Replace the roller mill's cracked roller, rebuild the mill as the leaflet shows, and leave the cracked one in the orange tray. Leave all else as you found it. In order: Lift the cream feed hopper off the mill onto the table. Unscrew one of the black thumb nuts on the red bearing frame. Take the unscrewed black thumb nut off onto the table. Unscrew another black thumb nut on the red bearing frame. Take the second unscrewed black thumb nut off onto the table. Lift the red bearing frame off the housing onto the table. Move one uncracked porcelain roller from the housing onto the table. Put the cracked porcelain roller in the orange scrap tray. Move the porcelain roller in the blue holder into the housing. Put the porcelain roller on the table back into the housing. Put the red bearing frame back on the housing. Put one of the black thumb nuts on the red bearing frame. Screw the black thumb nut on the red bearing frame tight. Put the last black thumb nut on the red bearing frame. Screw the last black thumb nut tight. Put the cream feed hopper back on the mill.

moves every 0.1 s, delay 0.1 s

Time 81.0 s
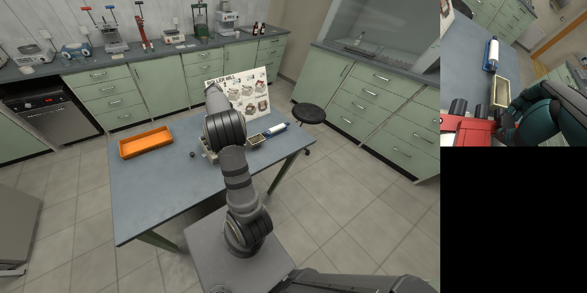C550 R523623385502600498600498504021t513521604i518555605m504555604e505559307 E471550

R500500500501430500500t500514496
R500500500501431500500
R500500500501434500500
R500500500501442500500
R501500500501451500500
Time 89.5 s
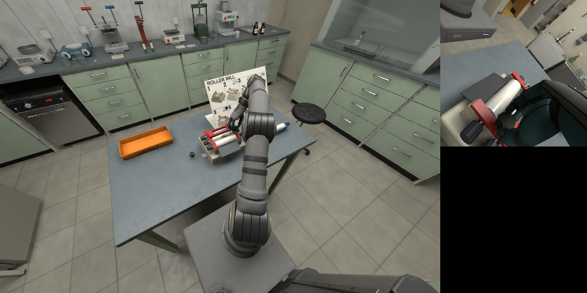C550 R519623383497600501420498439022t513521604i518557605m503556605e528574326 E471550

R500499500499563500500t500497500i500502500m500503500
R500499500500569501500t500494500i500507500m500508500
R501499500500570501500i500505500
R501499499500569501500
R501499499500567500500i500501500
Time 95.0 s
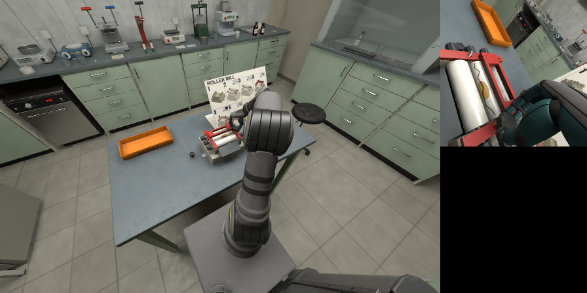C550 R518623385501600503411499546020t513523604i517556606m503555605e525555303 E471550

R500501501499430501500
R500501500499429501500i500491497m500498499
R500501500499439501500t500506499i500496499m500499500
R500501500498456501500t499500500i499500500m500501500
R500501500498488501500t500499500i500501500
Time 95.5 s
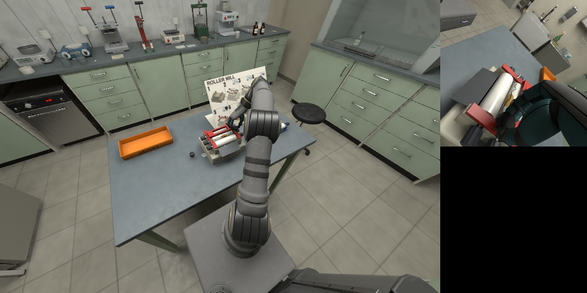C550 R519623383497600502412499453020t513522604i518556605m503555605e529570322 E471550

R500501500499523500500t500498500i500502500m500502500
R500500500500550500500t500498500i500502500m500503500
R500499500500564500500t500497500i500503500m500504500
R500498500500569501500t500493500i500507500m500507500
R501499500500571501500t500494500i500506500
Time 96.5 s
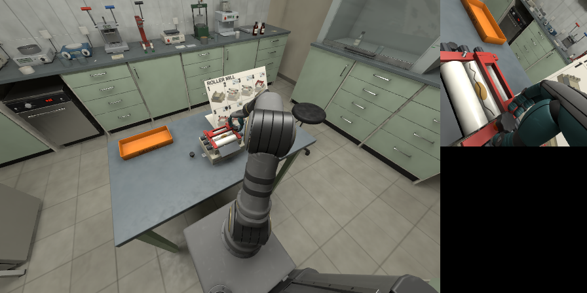C550 R518623386500600503426498567038t513514605i517565606m503564605e524552298 E471550

R500500500501552500500m500501500
R500499501501548499500
R499498502501545499500
R499498502501543500500
R499499503501544500500
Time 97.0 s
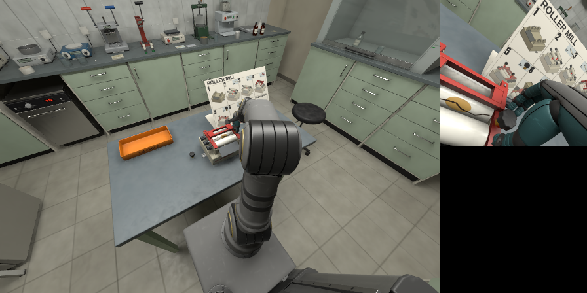C550 R520623386502600501491499600039t513514605i517565606m503565605e521549287 E471550

R500499502501549499500
R500499503501555499500
R501498503501562498500
R501498503501567498500
R501499502501570498500
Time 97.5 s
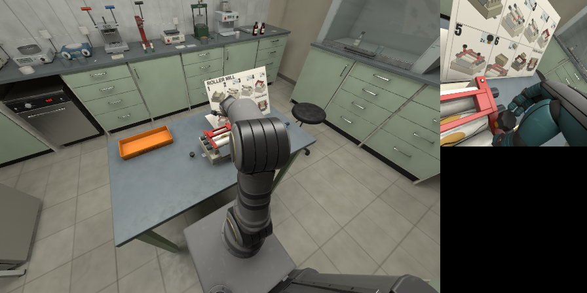C550 R521623387502600500558499582039t513514605i517565606m503565605e516550290 E471550

R501500501500571498500
R500500500500572499500
R499500500499572499500
R499501500499571500500
R498501500499568500500t500503500i500496500m500498500
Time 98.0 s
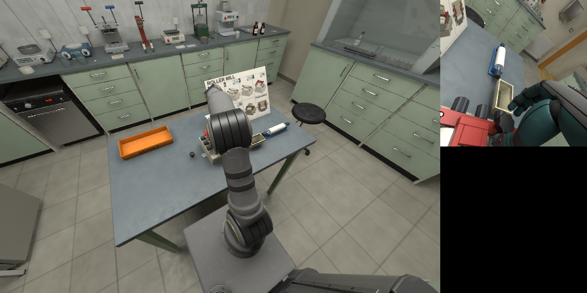C550 R524622385502600499600498496039t513514605i517565606m503565605e505560308 E471550

R499502500499554500500t500509500i500491500m500492500
R499501500499537501500t500507500i500493500m500493501
R499501499499520501500t500506499i500497499m500498500
Rt500501500i500497500m500498500
Rm500497500
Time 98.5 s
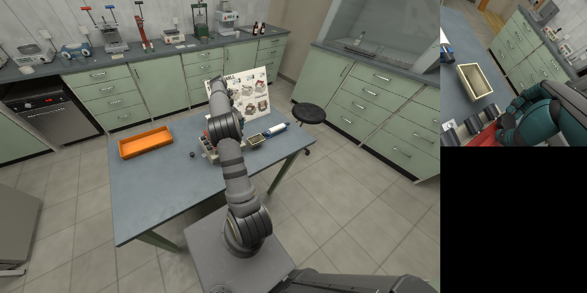C550 R523623383501600497573498432025t513520605i517558605m503559606e504573323 E471550

Rt500505499i500496499m500497499
Rt500508498i500495498m500497499
Rt500507498i500497499m500499499
R500500500500488500500t500507499i500495499m500498500
R501500500500466500500
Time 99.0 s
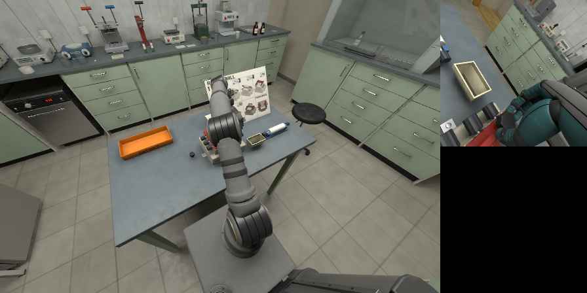C550 R523623383500600497572498430022t513521604i518556605m503556605e504574323 E471550

R501499500500446500500t500508499i500494499
R500499500500433500500t500510498i500493499
R500500500500429500500t500511497i500493498m500498499
R500500500500427499500t500513497i500492498
R500500499500427499500t501514496m501497499
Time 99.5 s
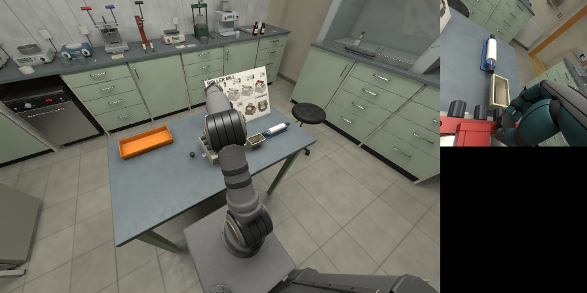C550 R523623385502600498600498501021t513521605i518555605m503555605e504561310 E471550

R500500499500427500500i499492498
R500500499500429500500
R500500499500432500500
R500500499501438500500
R500500500501445500500
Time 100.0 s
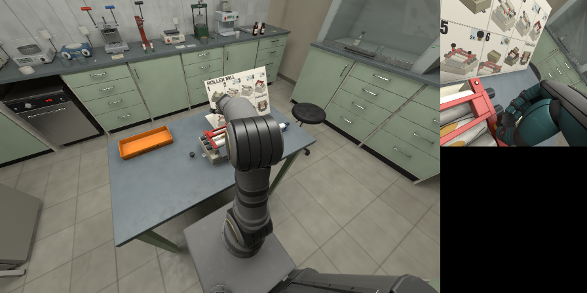C550 R521623387503600500553499585020t514523604i518556606m504555605e515550291 E471550

R500500500501452500500
R501500500501456500500t499511497i500489497
R501500500500458500500
R501500501500457501500
R501500501500453501500
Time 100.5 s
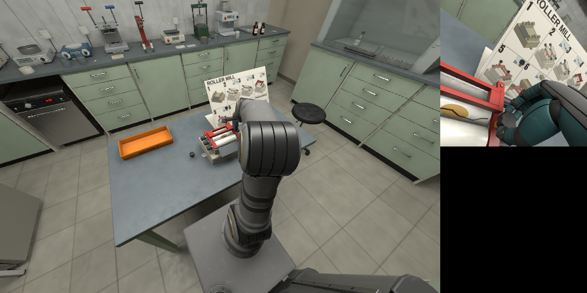C550 R520623387503600502489499599020t514523604i519556606m504556605e520549287 E471550

R500500501501448502500
R500499501501442502500
R500499502501439502500
R500499502501435501500m500495498
R500499501500433501500
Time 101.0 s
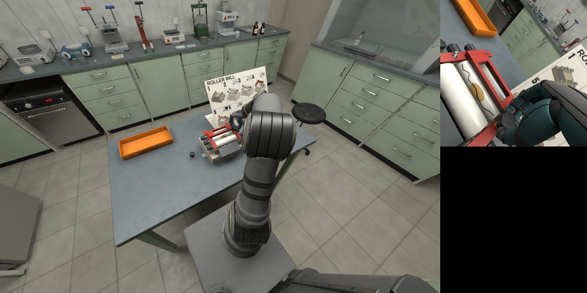C550 R518623386500600503423499564020t513523604i519555605m504556605e523552297 E471550

R500500501500430501500
R501500501499429501500
R501501501499428501500t502513497i499492498
R501501500499428501500
R500500500499442501500
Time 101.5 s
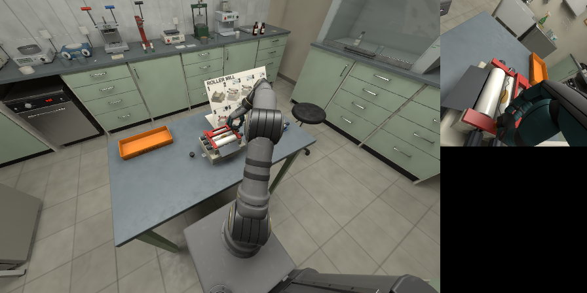C550 R518623384498600502405499470020t513522604i519555606m504555605e528565317 E471550

R500498501499464501500
hold
R500498500
Ri499491497
hold
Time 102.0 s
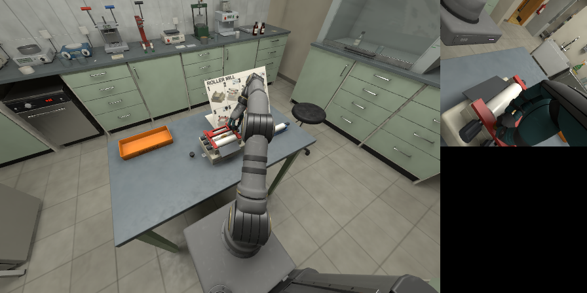C550 R519622383496600500425497434020t514523604i519555606m504555605e528575327 E471550

hold
R500493500
R500488500500502500500
R500483500500511500500
R501483501500524500500
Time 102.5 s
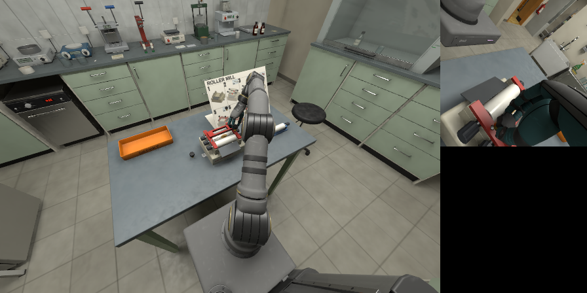C550 R519620383496600500424497435020t514522604i518555605m504555605e528575327 E471550

R504483503500539500500
R507486508500550500500
R514496515501557500500
R521508522501560501500
R527519527501561501500
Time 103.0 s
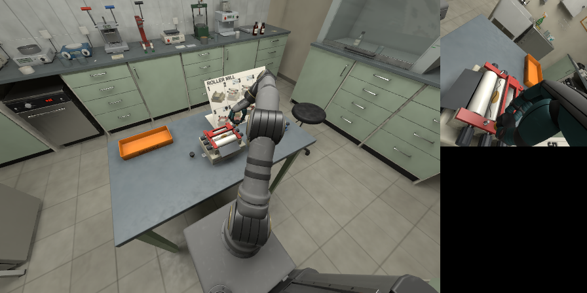C550 R521615387498600502401498489020t514522604i518555605m504555605e530566319 E471550

R530526529501561501500
R529531530502562501500
R528536530502560500500
R524544526502552500500
R519551521502540500500
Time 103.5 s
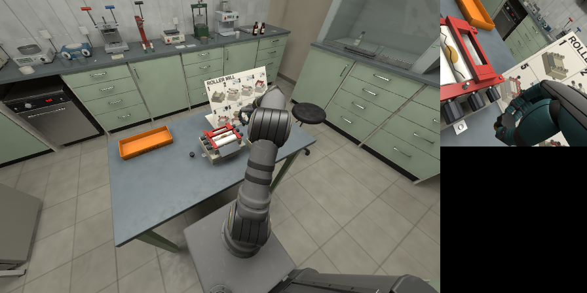C550 R532627401499600505427496568020t514522604i518555605m504555605e530561313 E471550

R512554513501525500500
R505552506501512499500
R502542502e502512514
R501531501
R500520501
